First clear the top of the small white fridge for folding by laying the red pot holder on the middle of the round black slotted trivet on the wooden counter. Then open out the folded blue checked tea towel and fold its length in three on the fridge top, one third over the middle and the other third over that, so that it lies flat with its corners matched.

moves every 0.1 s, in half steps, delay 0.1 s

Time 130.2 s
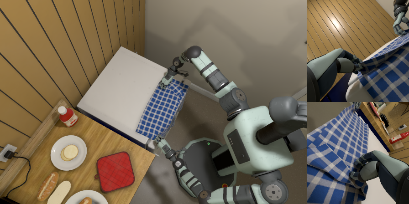C567 R545852431501600501431502428022t512522604i518557605m503557605r490558603e570747422 L529849340461563568552575460000t512460604i521456606m504463604r489462602e583797251

R509500504t500493500i500502500m500502500r500501500
R506500503t500490500i500505500m500504500r500504499
R506500503i500502500m500502500r500502499
R507500505t500490500i500505500m500505500r500505500
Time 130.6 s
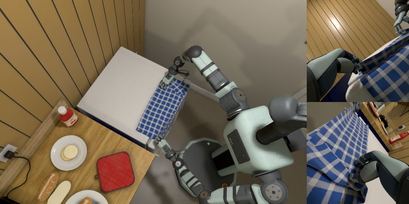C567 R546852432500600501431501428032t513516604i518561605m503561605r490561602e571748423 L529849340461563568552575460000t512460604i521456606m504463604r489462602e583797251

R509500504498500501500i500502500m500503500r500503500
R509500504t500490500i500505500m500505500r500505500
R509500504t500494500i500502500m500502500r500502500
R506500503t500492500i500505500m500505500r500505500
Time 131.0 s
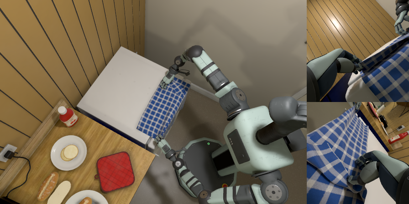C567 R547852433500600500431500428044t513509604i518565605m503566605r490566602e572749424 L529849340461563568552575460000t512460604i521456606m504463604r489462602e583797251

R506500503m500503500r500503500
R509500504t500491500i500506500m500506500r500506500
R509500504t499494500i500503500m500503500r500503500
R509500504t499492499i500505500m500505500r500505500
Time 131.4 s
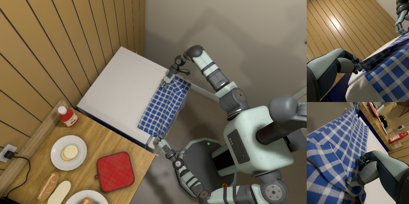C567 R547852433500600500431500428054t513504604i518570605m503570605r489571602e573749424 L529849340461563568552575460000t512460604i521456606m504463604r489462602e583797251

R507500505t499495499i500503500
R507500505t498492499i500506500m500506500r500506500
R508500502t498495500i500503500m500503500r500503500
R508500502499500503500t499493499i500505500m500506500r500505500
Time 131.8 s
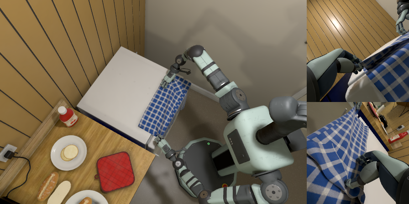C567 R548852435500600500431500428064t513499604i518575605m503575605r489576602e574749425 L529849340461563568552575460000t512460604i521456606m504463604r489462602e583797251

R508498502t499497500i500502500m500504500r500502500
R507498505t500494499i500505500m500506500r500505500
R506500503t500497500i500502500m500502500r500502500
R506500503t500495499i500505500m500504500r500505500
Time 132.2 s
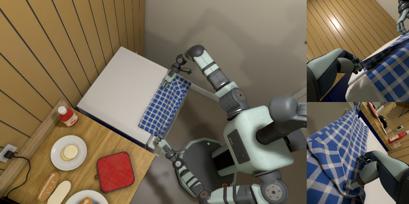C567 R549852435499600500431499428074t512494604i518580605m503581605r489580602e575750425 L529849340461563568552575460000t512460604i521456606m504463604r489462602e583797251

R508500502t501493498i500504500m500506500r500507500
Rt501491496i500506499m500507500
R504498500i500505499r500505500
Rm500504500r500503500
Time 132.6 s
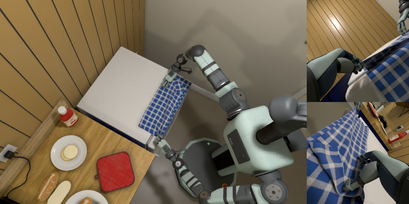C567 R550852436499600500431499428081t513488602i518586605m503587605r489587602e575750426 L529849340461563568552575460000t512460604i521456606m504463604r489462602e583797251

Rt501500500
Rt500503502m500501500
Rt500504503
R501498497t499504502
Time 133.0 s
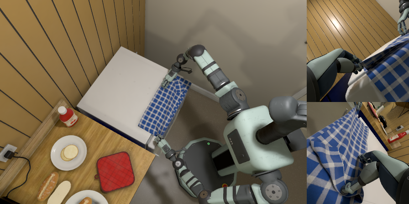C567 R550852436499600499431499428081t513486601i518589604m503590605r489590602e576750426 L529849340461563568552575460000t512460604i521456606m504463604r489462602e583797251

R501498497
R501498497t499503501
hold
Rt500503501
hold
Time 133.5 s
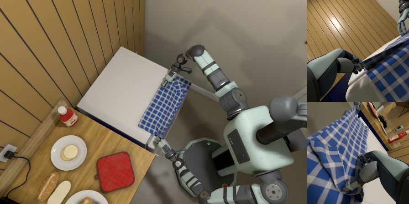C567 R550852436499600500431499428081t513488603i518589604m503590605r489590602e575750426 L529849340461563568552575460000t512460604i521456606m504463604r489462602e583797251

hold
R497498499
R490498503
R483500507500498500500
R476500511500496500500
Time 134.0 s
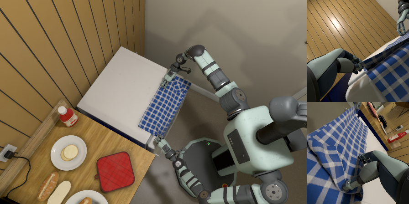C567 R548852437499600499431499428081t513490603i518589604m503590605r489590602e575750426 L529849340461563568552575460000t512460604i521456606m504463604r489462602e583797251

R470498512500496500500t499502500
R465498512498496501500t498503500e521516514
R463498511498494501500
R463498511501494502500t497503500
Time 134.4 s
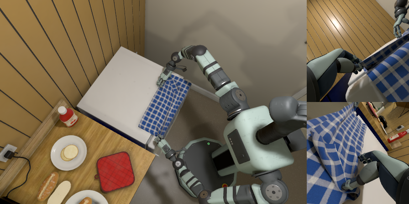C567 R541852439500600499433499426081t514491603i518589604m503590605r489590602e578753427 L529849340461563568552575460000t512460604i521456606m504463604r489462602e584797251

R469500510
R473498505501496502500t497502500
R481498503
R491494500t497502500
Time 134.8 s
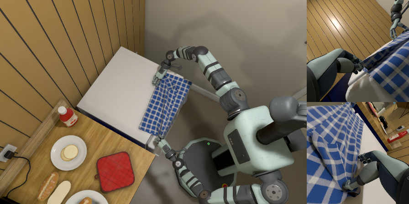C567 R534852442499600499435499424081t514493603i518589604m503590605r489590602e580756428 L529849340461563568552575460000t512460604i521456606m504463604r489462602e584797251

R499474498t497502500
R500454496
R500442491t500499500
R499444485t501499501i500497501m500497500r500496500
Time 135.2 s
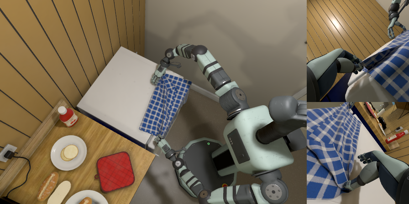C567 R533847442499600500435499424081t511495603i518589604m503590605r489590602e578753427 L529849340461563568552575460000t512460604i521456606m504463604r489462602e584797251

R490456473t502497501i500498501m500498500r500498500
R479468461t501500501i500496501m500496500r500496500
R471476450
R469480446
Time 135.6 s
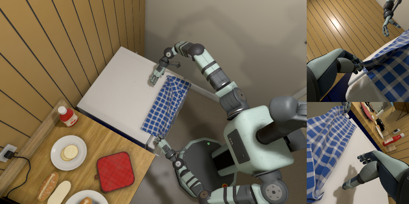C567 R529838436499600500435499424081t512492604i518585606m503587605r489587602e572744423 L529849340461563568552575460000t512460604i521456606m504463604r489462602e584797251

R483488464
R497494486i500503499
hold
hold
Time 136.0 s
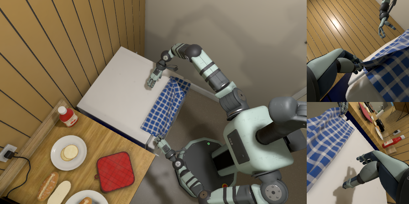C567 R525837430499600500435499424077t512494604i518581607m503586605r489586602e567740419 L529849340461563568552575460000t512460604i521456606m504463604r489462602e584797251

hold
hold
hold
hold
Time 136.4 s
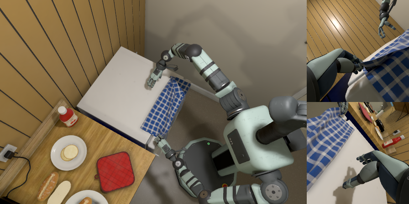C567 R525837430499600499435499424078t512494604i518582607m503586605r489586602e567740419 L529849340461563568552575460000t512460604i521456606m504463604r489462602e584797251

hold
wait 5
R519512464502500504500
R536524433506502506500
R545528419507504510500
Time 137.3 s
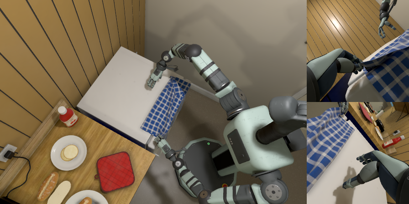C567 R526838428498600500436498424078t512494604i518582607m503586605r489586602e566739418 L529849340461563568552575460000t512460604i521456606m504463604r489462602e584797251

R546526421507504510500
R547528422507504510500
R542528427507502510500e491504491
R531528452
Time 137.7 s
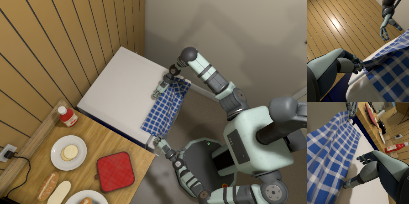C567 R535844411491599506433498425078t512494604i518582607m503586605r489586602e560735411 L529849340461563568552575460000t512460604i521456606m504463604r489462602e584797251

R516526475501500502500
R506526490
R503524496
R502514499
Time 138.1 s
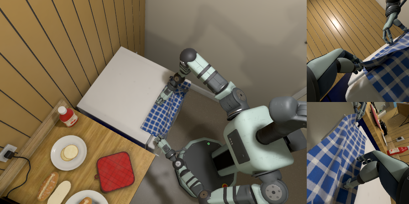C567 R539850404488599507433498426078t512494604i518582607m503586605r489586602e560739412 L529849340461563568552575460000t512460604i521456606m504463604r489462602e583797251

hold
R496500500501500502500i500504499
R488500502i500505498
R477500508501498502500i500505498
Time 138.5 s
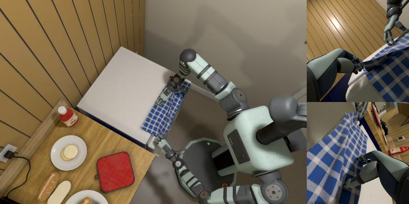C567 R538852404488599508433498425078t512493604i518582606m503586605r489586602e561741413 L529849340461563568552575460000t512460604i521456606m504463604r489462602e583797251

R469500510501496502500i500503499
R478498505501498502500i500502499 Le510510493
Rt500502501 Le521522484
R500498500i500501499 Le526528481
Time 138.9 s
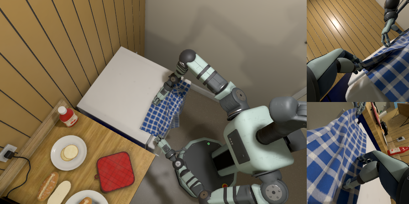C567 R533852406487599508435498424080t513492604i518584606m503586605r490586602e560741412 L529849340461563568552575460000t512460604i521456606m504463604r489462602e584798251

Rt499503501 Le525526484
L501498497e527526487
R502500499t499504501m500499500r500497500 Le529526491
Rt500508502i500501500m500497500r500495500 L501498497e530526493
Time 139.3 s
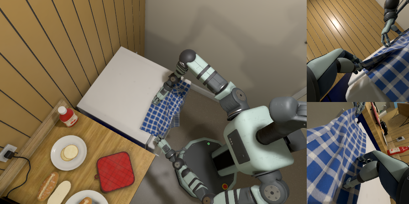C567 R533852406487599508434498425078t513493604i517582606m503586605r489586602e560741412 L529849340462563568552575460000t512460604i521456606m504463604r489462602e590804247

R500500500t500510502i500499500m500496500 Le528524496
R481500503501498502500 L499498498
R460500510502496504500t500506501i500501500 L496498502
R449502514502496504500t500502500r500498500 L484498509
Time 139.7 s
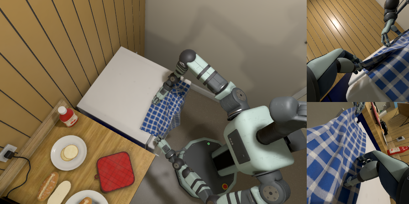C567 R532852406487599509435498424071t513498606i517581607m503582605r490581602e560741412 L529849340462563568552575460000t512460604i521456606m504463604r489462602e595809246

R445502516502494504500 L474498514
R445502516502494504500t499499499i500501499 L470498516
R444500514502496504500m500501500 L471498518
R446500513501496506500t499500500r500499500 L471498518
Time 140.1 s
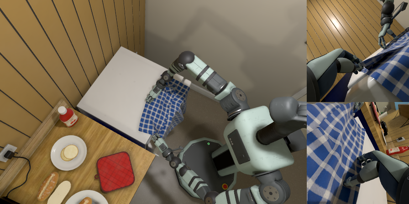C567 R520852410485598510437498422072t514497605i517582606m503582605r490579602e558743411 L524849342462563568552575460000t512460604i521456606m504463604r489462602e593808251

R446500513501494506500m500499500r500498500 L470498516
R449500514502494504500m500499500 L472498515
R450500513502496504500 L474500514
R453500514502496504500 L474500514
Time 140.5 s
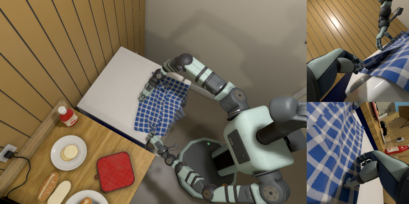C567 R508852413482598511440498420075t514495605i518583605m503582605r490578602e557748410 L518849346462562568552576460000t512460604i521456606m504463604r489462602e591806259

R458500511500496504500 L475498513
R465500510500496504500 L481498510
R474502507 L488498507
R486502503 L495498503
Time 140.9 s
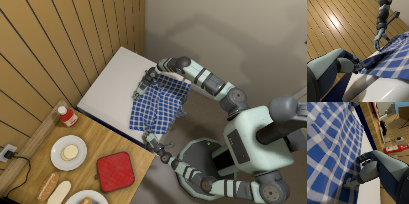C567 R499852416479597512442498418075t514495605i518583605m503581605r490578602e557754410 L512849349461562568552576460000t512460604i521456606m504463604r489462602e589804269

Rt499502500 L500498500
hold
hold
hold
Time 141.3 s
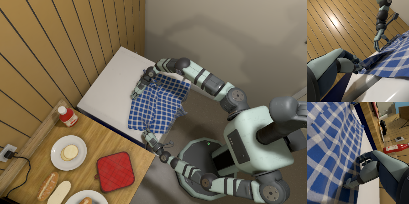C567 R496852416479597512443498418075t513495604i518583605m503581605r490578602e557756410 L511849350461562568552576460000t512460604i521456606m504463604r489462602e589804271

hold
hold
hold
hold
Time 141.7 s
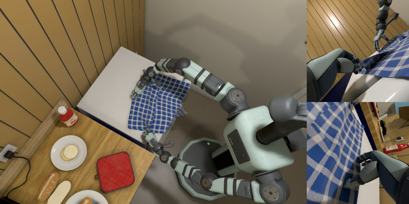C567 R496852416479597512442498418075t513495604i518583605m503581605r490578602e557756410 L511849350461563568552576460000t512460604i521456606m504463604r489462602e589804271

hold
hold
hold
hold
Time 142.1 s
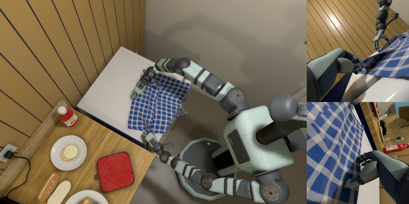C567 R496852416479597512442498418075t513495604i518583605m503581605r490578602e557756410 L511849350461563568552576460000t512460604i521456606m504463604r489462602e589804271

hold
hold
R504498498 L502496499e499504494
Le497510486
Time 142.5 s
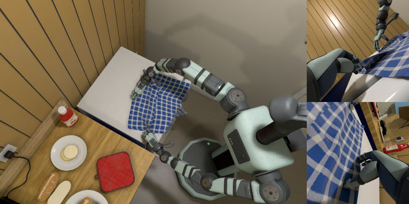C567 R496852416479597512442498418075t513495604i518583605m503581605r490578602e557756410 L511849350461563568552576460000t512460604i521456606m504463604r489462602e589804271

Re503504505 Le493514479
Re504504503 Le489516476
R503498496501498502500e501506502 Le488520474
Re503506501 L504496498e489522472
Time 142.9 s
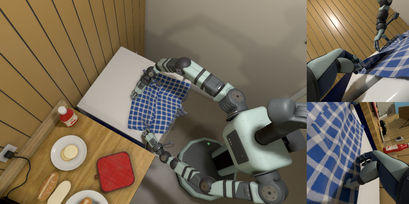C567 R497852416479597512442498418075t513495604i518583605m503581605r490578602e557756410 L511849350461563568552575460000t512460604i521456606m504463604r489462602e588807267

Re503506501 Le487524473
R504496498e504508498 L502496499e488526474
Re504510498 L502496499e487526475
Re504512498 Le488526477
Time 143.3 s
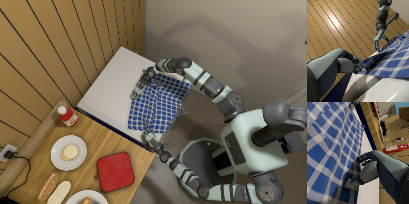C567 R496852416478597512443498418074t513495604i518583605m503581605r490578602e557756410 L511849350461563568552575460000t512460604i521456606m504463604r489462602e586812260

R502496499e505512497 Le489526479
Re505512497 Le489526483
Re505512497 Le490524485
R504498498e505514497 Le491522487
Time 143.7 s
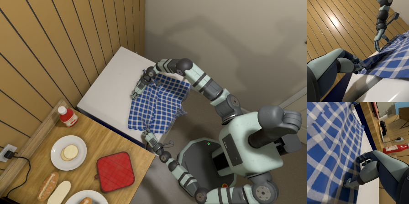C567 R496852416478597512443497418074t513496605i518583605m503581605r490578602e559757409 L511849350461563568552575460000t512460604i521456606m504463604r489462602e583818255

Re505514497 L504498498e492520489
Re504512498 Le493516492
Re502512499 Le494512497
R502500499
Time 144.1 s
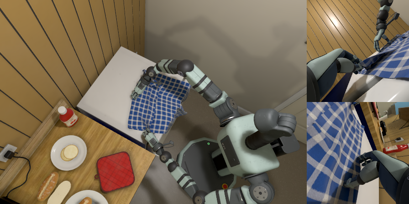C567 R497852416478597512443497418073t513496605i518583605m503581605r490578602e560758408 L511849350461563568552575460000t512460604i521456606m504463604r489462602e582823251

Re500510500 L502500499e498506501
hold
hold
hold
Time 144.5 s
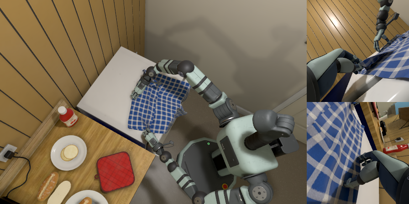C567 R496852416478597512443497418073t513496605i518583605m503581605r490578602e560759408 L511849350461563568552575460000t512460604i521456606m504463604r489462602e581824251

hold
L507500501
L522500511495494496500
L538500520490488494500
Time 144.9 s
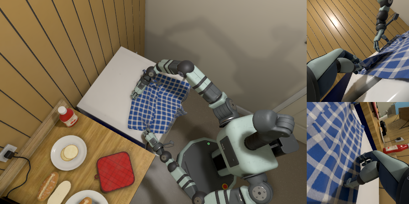C567 R496852416478597512443497418073t513496605i518583605m503581605r490578602e560759408 L511849350461563567553575460000t512460604i521456606m504463604r489462602e581824251

L548500526487486493500
L548500526489486492500
L544504522491486491500e507516517
L534508516492490493500e509516516
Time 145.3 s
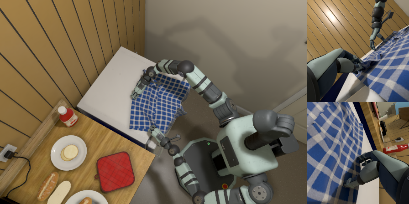C567 R497852416478597512443497418073t513497605i518583605m503581605r490578602e560759408 L520850355459570558561569460000t512460604i521456606m504463604r489462602e582825252

L519512510
L506516503498498501500
R502498499 L498512501
R498496501500502500500 L491504500500500500500
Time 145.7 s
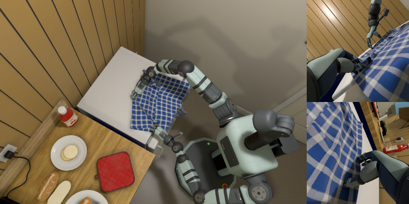C567 R496852416478597512443497418073t513497605i518583605m503581605r490578602e560759408 L524853357458573554564566460000t512460604i521456606m504463604r489462602e583828254

R494498501 L480500504
R490498503500504500500 L469500506
R488498504500504500500t500497500i500502500m500504500r500508500 L463500507
R487498505498506501500t500496500 L458500507
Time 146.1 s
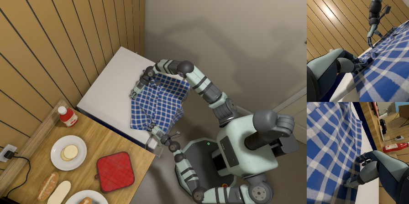C567 R495852417479597512441498419073t513497605i518583605m503581605r490578602e560760408 L518853358458573554564566460000t512460604i521456606m504463604r489462602e582826257

R487498505 L456500508
R485498506500506500500 L456500508
R485498506t499500500 L456500508e497490540
R487498505501506502500 L456500508
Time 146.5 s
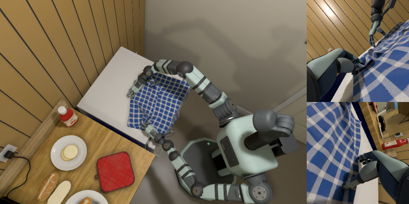C567 R491852419480597513438497422080t513493604i518585605m503585605r490585602e560762408 L508853360458573554564566460000t512460604i521456606m504463604r489462602e580823263

R488498504 L461502508
R488498504500504500500 L464502506
R490498503500504500500t500501500 L472502504
R494498501 L481502503r501502499
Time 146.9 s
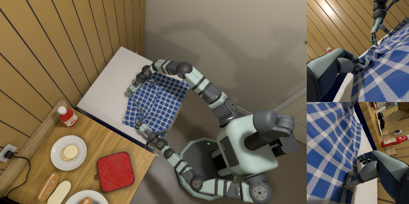C567 R488852420480597513435497424080t512493604i518585605m503585605r490585602e559764409 L500853362458573554563566460000t512460604i521456606m504463604r489462602e579820271

hold
L499502498
hold
hold
hold
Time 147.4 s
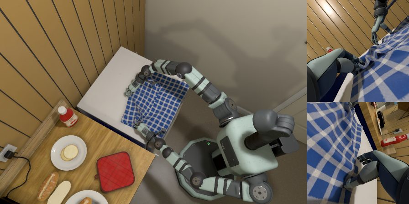C567 R487852420480597514435497424079t513493604i518585605m503585605r490585602e559764409 L498853362458573554563566460000t512460604i521456606m504463604r490463601e579818275

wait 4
R504470500 L506488494
R511446503i500499500 L508478493
R533452511499498498500 L507476487503498501500
R558474523497496495500t500501500i500499500m500499500r500499500 L507482483
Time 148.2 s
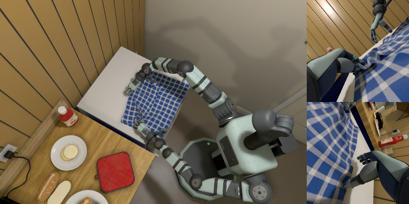C567 R488845421480597513435497424079t513494604i518585605m503585605r490585602e560760408 L498851362458573554564566460000t512460604i521456606m504463604r490464601e578818272

R573492533495494491500 L506490481501496502500
R579500537495492491500t500501500i500499500m500498500 L503496480502496504500
R582504538495492491500t500501500r500499500 L502500478502496504500
R584504537493492492500t500501500i500499500r500499500 L501498477502496504500
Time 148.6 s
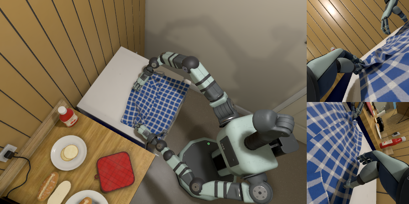C567 R504844428485598509439498421076t513495604i518584605m503584605r490585602e566756413 L498849358455572554564568463000t512460604i521456606m504463604r490464601e578819267

R584502537493492492500m500499500 L503498476503496501500
R584502537495492491500t500501500i500499500m500499500r500499500 L501498477503494501500
R581502536496492493500r500499500 L501496477502494504500
R575504534496494493500 L502498478502496504500
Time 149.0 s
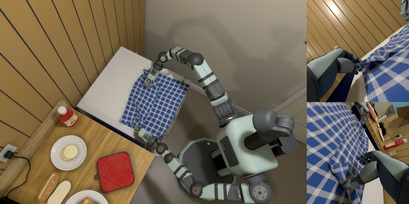C567 R521845436490599504443498418074t513496604i517582605m503583605r490584602e573757418 L498849353452570553564569467000t512460604i521456606m504463604r490464601e578820263

R548502522497496495500 L502498487
R519500506 L502498495
hold
hold
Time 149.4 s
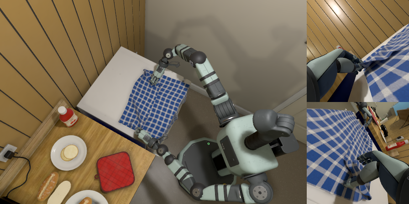C567 R530846440493600502446498416073t513496604i517582605m503583605r490583602e577759422 L498849351451569553564570468000t512460604i521456606m504463604r490464601e578821261

hold
hold
hold
hold
